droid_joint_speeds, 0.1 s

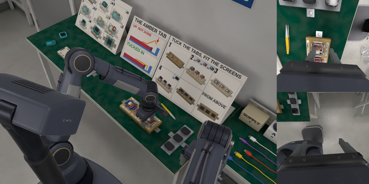R joints -22 -11 -8 107 -21 90 16, 301 -255 284, 0 0 -100, 0 -100 0, 110. L joints -4 43 18 97 -39 55 -49, 472 91 41, 0 1 -100, -100 7 0, 46. Torso joints 456. Camera -81 -337 1085, 48 43 -76, 66 -75 0

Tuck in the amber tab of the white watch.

[0.00, 0.01, 0.00, 0.00, 0.00, 0.00, 0.00, 0.00, 0.01, 0.01, 0.00, 0.00, 0.00, -0.01, -0.01, 0.58, 0.000]
